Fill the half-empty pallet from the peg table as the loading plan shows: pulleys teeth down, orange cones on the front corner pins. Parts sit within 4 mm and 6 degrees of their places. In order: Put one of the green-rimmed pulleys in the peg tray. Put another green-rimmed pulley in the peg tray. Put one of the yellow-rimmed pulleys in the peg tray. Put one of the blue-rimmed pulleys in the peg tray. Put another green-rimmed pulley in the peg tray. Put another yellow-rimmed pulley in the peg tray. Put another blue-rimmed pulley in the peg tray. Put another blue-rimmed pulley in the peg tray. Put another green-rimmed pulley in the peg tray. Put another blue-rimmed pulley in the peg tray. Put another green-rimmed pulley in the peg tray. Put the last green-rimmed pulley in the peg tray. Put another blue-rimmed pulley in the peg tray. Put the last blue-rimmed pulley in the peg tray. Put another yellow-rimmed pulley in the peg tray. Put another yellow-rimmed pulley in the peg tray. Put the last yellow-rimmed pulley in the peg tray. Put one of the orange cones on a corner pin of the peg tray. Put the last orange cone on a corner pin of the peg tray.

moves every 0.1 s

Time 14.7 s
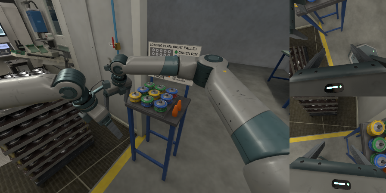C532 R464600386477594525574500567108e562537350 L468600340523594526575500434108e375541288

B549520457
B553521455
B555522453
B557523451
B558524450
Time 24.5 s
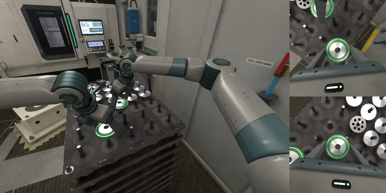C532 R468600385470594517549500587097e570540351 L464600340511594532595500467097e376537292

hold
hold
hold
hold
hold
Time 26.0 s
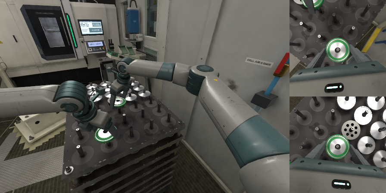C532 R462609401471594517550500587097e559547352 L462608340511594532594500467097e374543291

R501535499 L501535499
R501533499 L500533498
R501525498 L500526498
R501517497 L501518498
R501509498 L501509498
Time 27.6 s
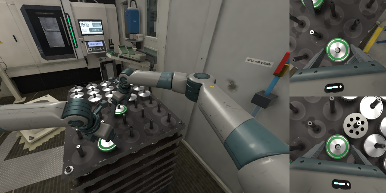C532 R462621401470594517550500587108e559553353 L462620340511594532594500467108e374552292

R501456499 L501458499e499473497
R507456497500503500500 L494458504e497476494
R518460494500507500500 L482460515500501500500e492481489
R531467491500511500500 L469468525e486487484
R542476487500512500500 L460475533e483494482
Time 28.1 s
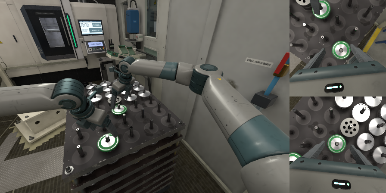C532 R466605400471594519555500584108e564544352 L458605344512594532594500466108e372542289

R548483485500511500500 L455483536e484498483
R551488484500508500500 L453488538
R547491485500506500500 L456491535
R541494487499505500500e536495493 L462493531
R529495490 L473496522
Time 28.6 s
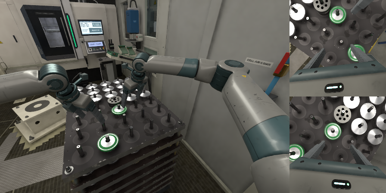C532 R484600394474594523564500576108e582541350 L440600358512594532594499466108e366542283

R517497494 L484497513
R508499496
hold
hold
L500499499
hold
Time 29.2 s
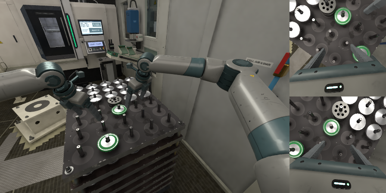C532 R489600393474594522565500576108e586540348 L436600362512594532594500466108e365543282

L500499499500501500500 B498497496
B495493488
B491487478
B487482468
R504498499 B483476459
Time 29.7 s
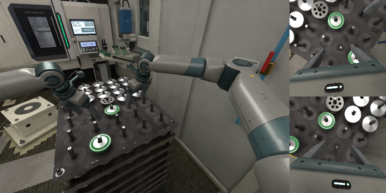C532 R489600393475594522565500576108e588540348 L436600362513594532594499465108e367543282

B480472450
B477468443
B474464436
B471460430
B468458424
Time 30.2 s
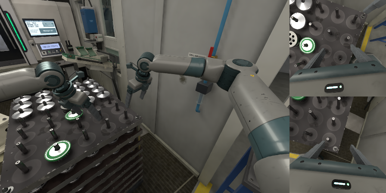C533 R489600393474594522565500576108e587540348 L436600361513594532594499465108e366543282

B466456420
B464454417
B463453415
B463453413
B464453413
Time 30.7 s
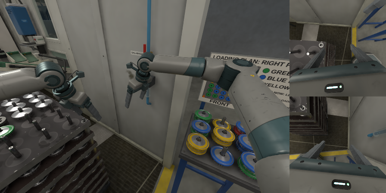C533 R489600393474594522565500576108e586540348 L436600361512594532594500465108e365543282

B464453415
B465454417
B466456420
B468458425
L499499498 B471461431
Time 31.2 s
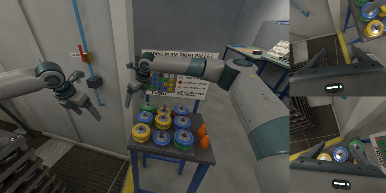C533 R489600393474594522565501576108e586540348 L436600362512594532594500465108e365543282

B474465437
B477469444
B480473452
B484478460
B488483469
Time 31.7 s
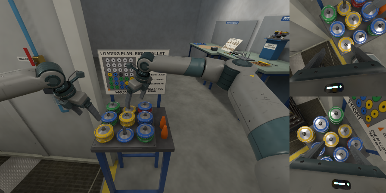C532 R488600393474594522565501576108e585540349 L436600362512594532594500465108e365543282

B492488478
B496493488
hold
hold
hold
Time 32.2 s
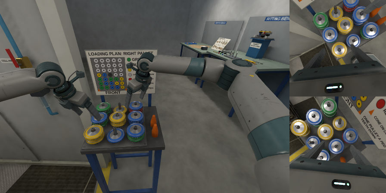C532 R488600393474594522565500576108e586540349 L436600362512594532594500465108e365543282

hold
hold
hold
hold
hold
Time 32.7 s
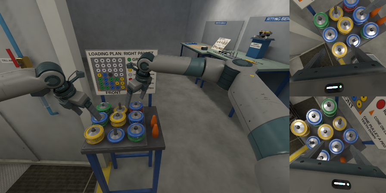C532 R489600393474594522565500576108e586540349 L436600362512594532594500465108e365543282

R501513497 L501513497
R502527496 L502528496
R503547495 L503547495
R502558497 L502557496
R501558497e499531503 L502558497e499532503
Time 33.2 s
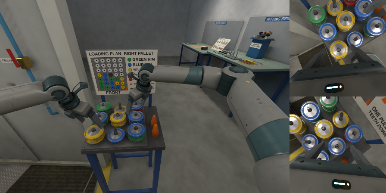C532 R489614392474594522565500576108e587546349 L436614361512594532594500465108e365550283

R501550498e498525502 L501550498e499526503
R501536498 L501537498
R501525498 L501525498
L500514498
R500506499
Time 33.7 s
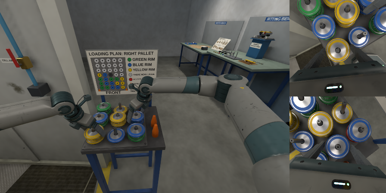C532 R489628392474594522565500576108e587554350 L437627360512594532594500465108e365557283

R500501499 L500502499
hold
hold
hold
R500499499500501500460 L501499499500499500460
R500499499500501500460 L501499499500499500460
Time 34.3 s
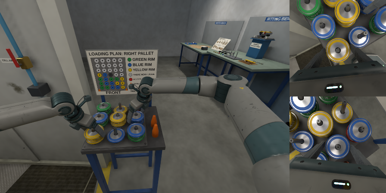C532 R489628392474594522566500575096e587554350 L437628360512594532594500465096e365558283

R500499499500500500460 L500499499500500500460
R500499499500500500490 L500499499500500500490
R500492499500500500490 L500491499500500500490
R500478499500500500490 L500478499500500500490
R500464499 L501464499
R500454499 L501454499
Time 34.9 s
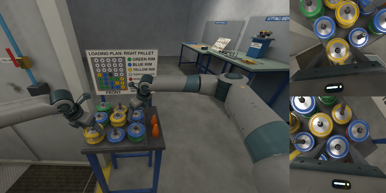C533 R489624392474594522566500575097e588552349 L437624360512594531594499465097e365556282

R500452497 L500451499
R498453495e495476499 L499453502
R492458487501497500500 L493458513
R481464475501492500500 L485464530501499500500e510483509
R472471463500488500500 L476471545e514488514
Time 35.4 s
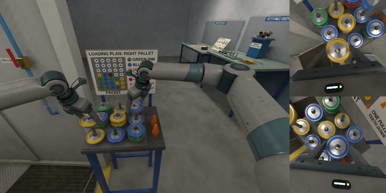C532 R487607389474594522564500577097e587543349 L435607364512594532594500465097e366547283

R465478454500487500500 L471478555501498500500e518492518
R463484451500489500500 L468484559e521497521
R462489448500491500500 L468488560e526500526
R465491452500493500500 L470491556501499501500e527502525
R470493458500494500500 L474493548e528502526
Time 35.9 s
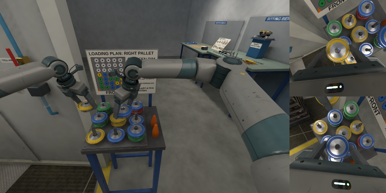C532 R473601370471594518552499586097e577538350 L423601387512594531594499467097e374545291

R478494469 L481495535e522503519
R488496481500497501500 Le514502512
L496497508
hold
hold
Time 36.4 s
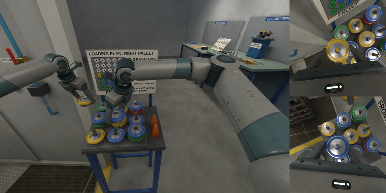C532 R467600363470594517548500588097e573537350 L418600396511594532594500467097e379545295

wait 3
L501497498
R501497499 L502496498
hold
hold
L501497498
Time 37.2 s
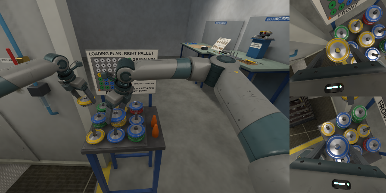C532 R467600363470594517548500588097e573537350 L418600396511594532594500467097e379545295

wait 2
B501502502
B503506508
B506513517
B509521528
B512529537
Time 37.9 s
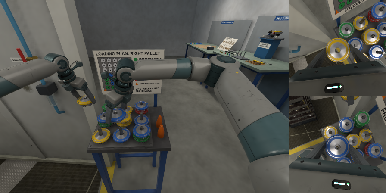C533 R467600363469594517548500588097e571537350 L418600396510594532594501467097e377545295

B514535546
B516541554
B518547562
B520553568
B522557573
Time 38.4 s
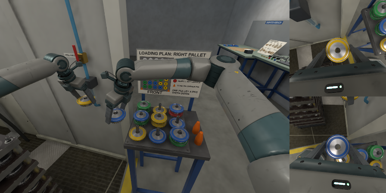C533 R467600363470594516548500588097e572537350 L418600396511594532594500467097e378545295

B523560578
B523563582
B523565585
B524566586
B524567587
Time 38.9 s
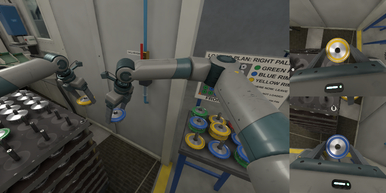C533 R467600362470594516548500588097e573537349 L418600396511594532594500467097e379545295

B524566585
B523564583
B523561580
B522558575
B520553569
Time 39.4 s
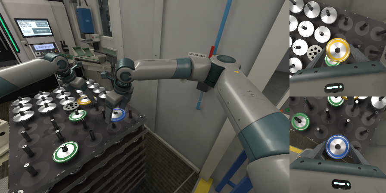C533 R467600362470594517548500588097e573537350 L418600396511594532594500467097e379545295

B518548563
B517542557
B515537549
B512530540
B510523530
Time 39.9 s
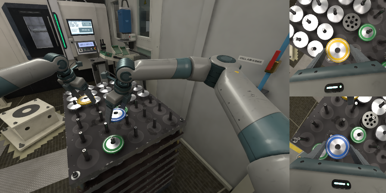C533 R468600363470594517548500588097e574537350 L419600396511594532594500467097e380545295

B507515520
B504508511
hold
hold
hold
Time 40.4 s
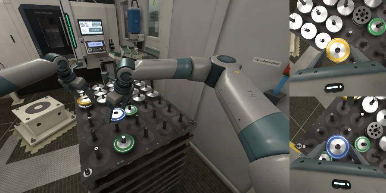C532 R467600363470594517548500588097e573537350 L419600396511594532594500467097e379545295

hold
hold
hold
hold
hold
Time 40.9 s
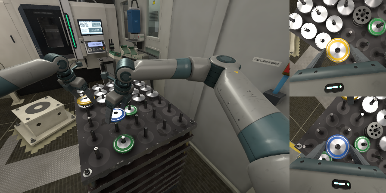C532 R467600363470594517548500588097e573537350 L418600396511594532594500467097e379545295

R499502497500499500500 L498502496500499500500
R497507496500498500500 L495507494
R496511496 L494512493
R497513496 L495513494
R499515497 L498514495
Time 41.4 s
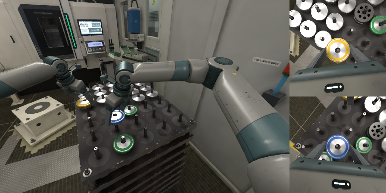C532 R466603362470594516547500588097e572539351 L417604395511594532595500468097e377547294

R500518497 L500517497
R501525498 L501525498
R501532498 L501532499
R501536498 L501535498
R501533499e498521502 L501533498e500518503
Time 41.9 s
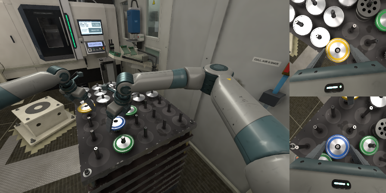C532 R466615362470594516547500588097e571546352 L416615395511594532595500468097e376554294

R501525499e498517502 L501525498e500514502
R501517498e498511501 L501517498e502510502
Re499508501 Le501506503
R501503498
hold
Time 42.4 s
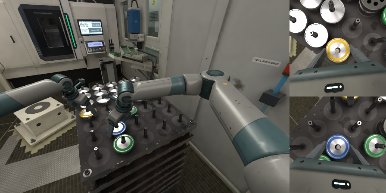C532 R466623362470594516547500588097e571551352 L416623394511594532595500468097e376558294

hold
hold
R501499499500500500514 L501499499501499500514
R501499499500500500512 L501499499501499500511
hold
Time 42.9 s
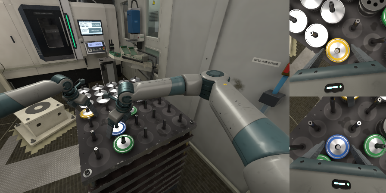C532 R466623362470594516547500588109e571551352 L416623395511594533595500469107e376558294

L500500498500500500500
R500498499 L500498499
R500486499 L500486499
R500472499 L500471499
R501460499e500478498 L501459499
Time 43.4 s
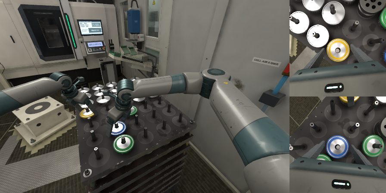C532 R466618362470594516547500588109e571550352 L416619395511594533595500469108e376556294

R502456500e501474497 L504455498
R506457508500499500500 L520456497500501500500
R509461518500498500500 L540461496e518477513
R515469528500497500500 L558469495500502500500
R518478534 L568478494
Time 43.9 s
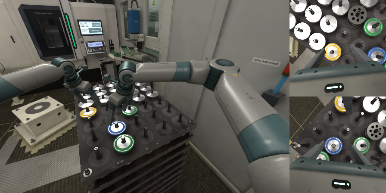C532 R468603368469594515545500589109e574540351 L428603394511594533595500467108e379547296

R517485533500498500500 L565486494
R514491527 L555490495500501500500
R509495518 L536494496
hold
hold
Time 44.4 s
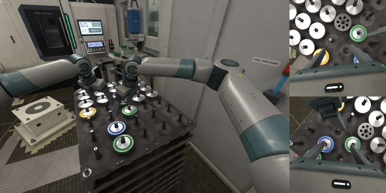C532 R473600377469594514543500590109e577540350 L445600393511594533594500467108e387544302

hold
hold
L501499499
hold
hold
R499498498
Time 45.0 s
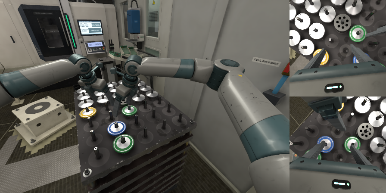C532 R473600377469594515543500590109e577540350 L445600393512594532594500466108e387545302

hold
hold
hold
hold
B500499498
B498494492
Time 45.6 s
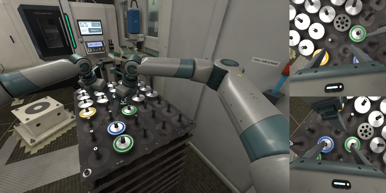C532 R472600377469594515543500590109e577540351 L445600393512594533594500466108e387545302

B496487483
B493479473
B491473463
B489466454
B487460446
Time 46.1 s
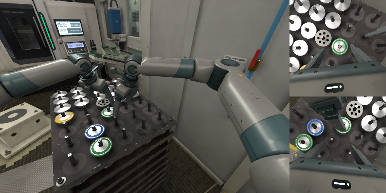C532 R473600377470594515544500590109e573540351 L446600393512594533594500466108e384544299

B484455439
B482451432
B480447426
B478444422
B477441418
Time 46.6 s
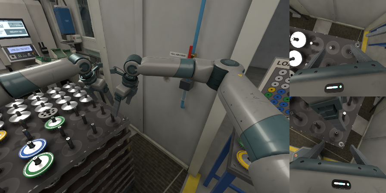C533 R473600376469594515543500590109e570540352 L445600392512594532594500466108e382544298

B477439415
R501499498 B477438414
B476438414
B476439415
B477440416
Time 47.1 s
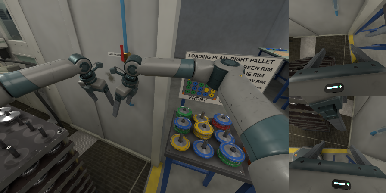C533 R472600376469594514543500590109e569540352 L445600392512594532594500466108e381544297

B478442419
B480445424
B481449430
B483454435
B485459442
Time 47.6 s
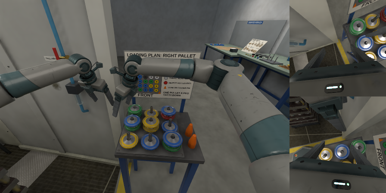C533 R472600377469594514543500590109e571540351 L445600392511594532594500466108e382544299

B488464450
B490470459
B492476468
B495484478
B497491488
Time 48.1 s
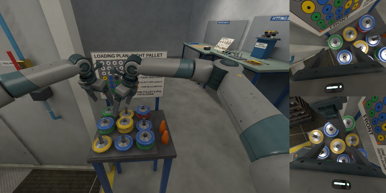C532 R472600377469594515543500590109e574540351 L445600393511594532594500467108e385545301

hold
hold
hold
hold
hold
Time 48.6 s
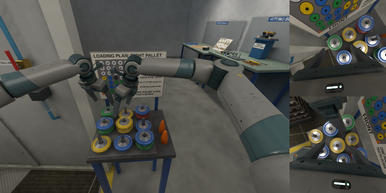C532 R472600377469594515543500590109e577540350 L445600393512594532594500466108e387545302

hold
hold
hold
R500509500 L499507510
R500519501 L498516520
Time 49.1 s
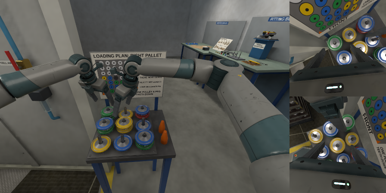C532 R472601377469594515543500590109e577541351 L445601394512594533594500466108e388545302

R500534501 L498533529
R500543502 L497544531
R500543501 L498547525
R500539501 L498541517
R500535500e497521502 L499537508e509521507
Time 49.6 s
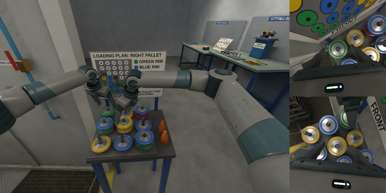C533 R472617378469594514543500590109e577549351 L444617404512594532594500466108e395554307

R500535498e499518501 L499535502
R500531498 L500531500
R500525498 L500524499
R500514499 L500514499
hold
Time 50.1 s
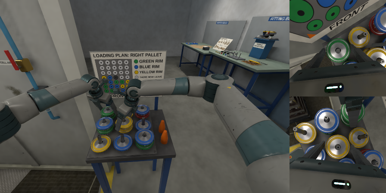C532 R472627378469594515543500590109e576555352 L444627405512594532594500466108e396560307

hold
hold
hold
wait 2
R500499499500500500460 L500499499500500500460
R500499499500500500460 L500499499500500500460
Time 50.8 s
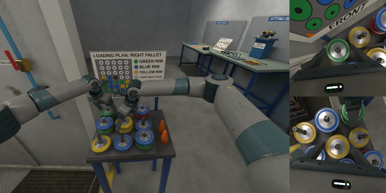C532 R472627378469594515544500590097e576555352 L444628405512594532594500466097e395560308

R500499499500500500460 L500499499500500500460
R500499499500500500490 L500499499500500500490
R500497499500500500490 L500497499500500500490
R500485499500500500490 L500485499500500500490
R500472499 L500471499
R500458499 L500458499
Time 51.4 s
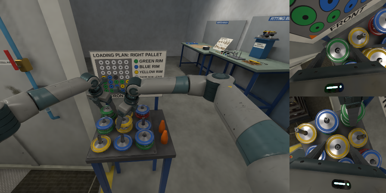C533 R472623377469594514544501590097e577554351 L444624404512594532594500466096e396559307

R501452498501500500500 L500452497e502474500
R503452497 L499450494
R506455496 L498454491
R512461492500496500500 L492460486500495500500
R517466489500492500500 L485467482500489500500
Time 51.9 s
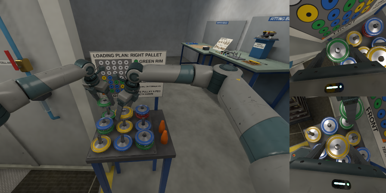C533 R475607377469594514542500591097e578545350 L443607402511594532595500469096e394549306

R522474487500489500500e521491495 L475473478500485500500
R524480486500490500500e524492494 L468478477500485500500
R523485487500491500500 L466485479500487500500
R519490488500493500500 L469489483500490500500
R513493492 L480493489
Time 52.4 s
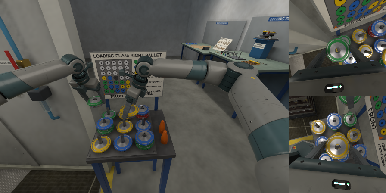C532 R483601372468594510530500595097e588542348 L431601395505594534599500486096e384545300

hold
L497497496
hold
hold
hold
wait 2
